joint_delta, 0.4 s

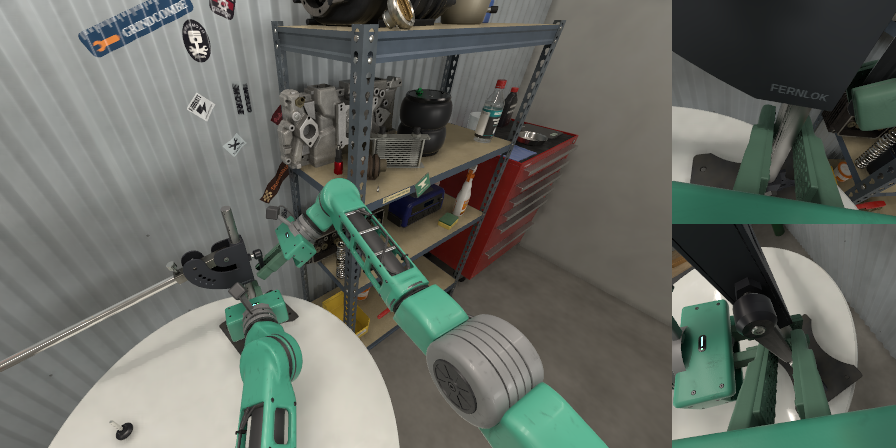R joints 14 40 47 14 92 -114 144, 684 -205 164, 24 77 -59, 93 -36 -9, 15. L joints -36 25 35 37 129 34 35, 713 -187 117, 93 -27 -26, -28 -96 0, 17. Torso joints 303. Base. Camera 264 -58 624, 58 -53 -61, -67 -74 0

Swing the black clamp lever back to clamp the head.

R500511495489503492514519 L500505497499494503505524 B500500500
